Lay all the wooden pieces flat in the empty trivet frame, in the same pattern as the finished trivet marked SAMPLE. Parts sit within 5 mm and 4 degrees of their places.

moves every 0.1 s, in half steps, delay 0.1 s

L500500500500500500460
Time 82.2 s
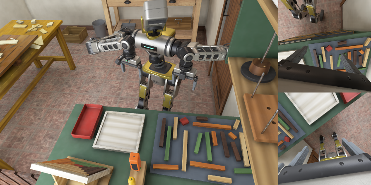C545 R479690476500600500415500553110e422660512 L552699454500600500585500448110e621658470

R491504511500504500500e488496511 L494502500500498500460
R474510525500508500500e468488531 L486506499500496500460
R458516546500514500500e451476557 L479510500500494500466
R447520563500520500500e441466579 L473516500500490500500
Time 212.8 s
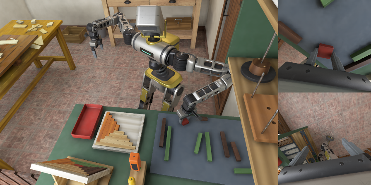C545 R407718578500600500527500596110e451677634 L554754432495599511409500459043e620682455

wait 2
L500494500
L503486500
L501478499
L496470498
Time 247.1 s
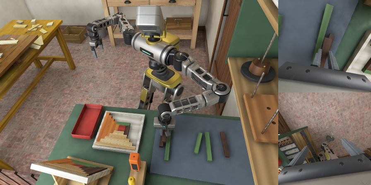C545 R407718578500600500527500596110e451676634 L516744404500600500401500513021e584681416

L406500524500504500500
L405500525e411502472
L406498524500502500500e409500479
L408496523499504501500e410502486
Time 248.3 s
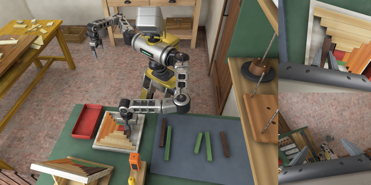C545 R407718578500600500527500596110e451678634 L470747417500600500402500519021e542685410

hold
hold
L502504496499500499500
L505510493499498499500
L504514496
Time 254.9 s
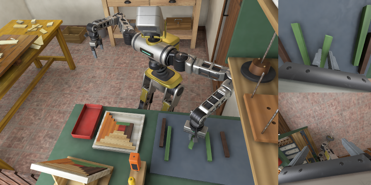C545 R407718578500600500527500596110e451677634 L555744395500600500414500551021e610677437

L410494540500532500500
L413500540501532501500
L413502540501532501500
L414502539500532500500
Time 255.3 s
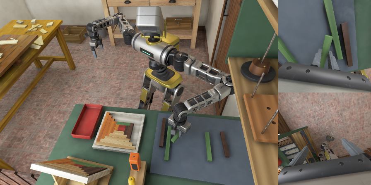C545 R407718578500600500527500596110e451677634 L535743404500600500430500571021e600679427

L418502538500532500500
L418504540501532501500e435506456
L417504542501530501500e427504457
L413504540500530500500e417506458
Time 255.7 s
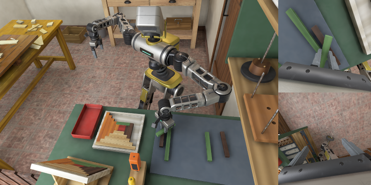C545 R407718578500600500527500596110e451677634 L516744413500600501449500586021e585681417

L411500539500532500500
L411496539501532501500
L413496540501532501500
L411496541499532501500
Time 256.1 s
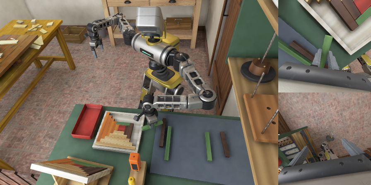C545 R407718578500600500527500596110e451678634 L497744422500600501472499596021e565683410

L411498541499532501500
L411500541501532501500
L413500540501530501500
L410504537500530500500
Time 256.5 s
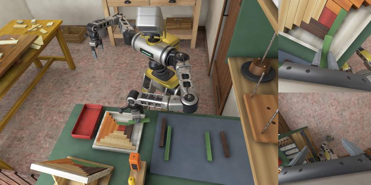C545 R407718578500600500527500596110e451678634 L477744431500600501496499600021e543684410

L413506534499530501500
L430508527500524503500
L454510517501516501500e452498516
L478512509501508501500
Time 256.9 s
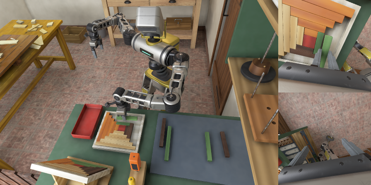C545 R407718578500600500527500596110e451677634 L460745438500600501516499599021e526685414

L494510500
L500508497
hold
hold
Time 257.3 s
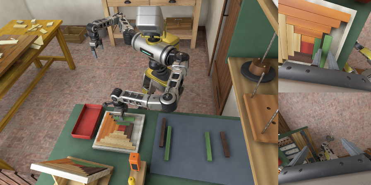C545 R407718578500600500527500596110e451677634 L458747438500600501518499598021e526685414

hold
L500506497497500500500
L499514496
L497518497
L499516499
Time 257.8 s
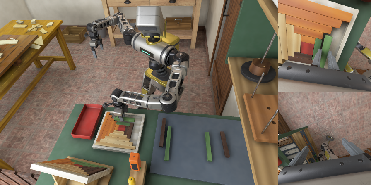C545 R407718578500600500527500596110e451677634 L458749437500600500518500598021e526686414

L496510498
L492506497
L492502494
L496500493
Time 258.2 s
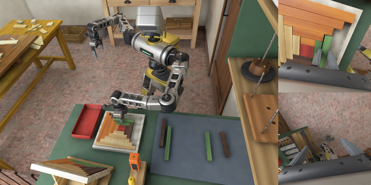C545 R407718578500600500527500596110e451677634 L457751437500600500518500598021e525687415

hold
hold
L497498497
hold
L497498497499500501514
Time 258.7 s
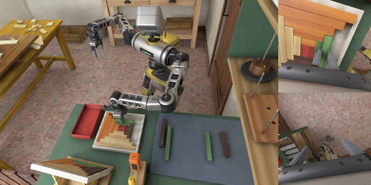C545 R407718578500600500527500596110e451677634 L457751436500600500518500598021e525687415

L497500497499500501509
hold
hold
hold
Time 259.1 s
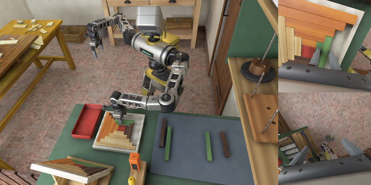C545 R407718578500600500527500596110e451677634 L456751436500600500518501598030e525687415

hold
L501492499
L503486500
L503480500
L506476498500498500507
L525480492500492500500
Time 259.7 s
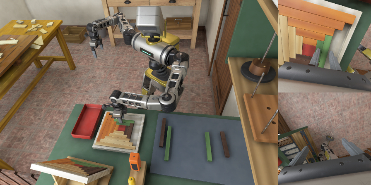C545 R407718578500600500527500596110e451677634 L457748436500600499518501598032e526685414

L546488486500486500500
L568494477500478500500
L582496472500472500500
L592498472501470499500
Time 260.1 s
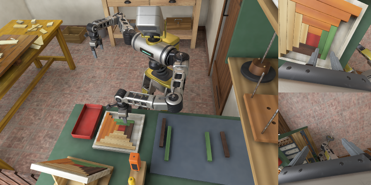C545 R407718578500600500527500596110e451677634 L469745432499600499505501600037e540684410

L595498472501470499500
L595500472501470499500
L595502472500470500500
L595500472500470500500
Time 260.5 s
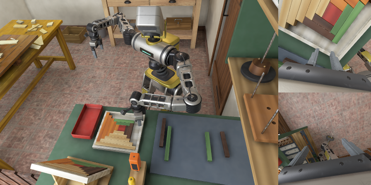C545 R407718578500600500527500596110e451677634 L490745425499600500481500598037e563683410

L594500470500470497500
L593500469500470497500
L593500469500470500500
L594500470500470500500
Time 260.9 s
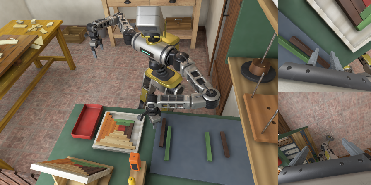C545 R407718578500600500527500596110e451677634 L511745419500600499459500591037e585682417

L594502470501470499500
L594502470501470499500
L595502472500470500500
L595500472499470499500
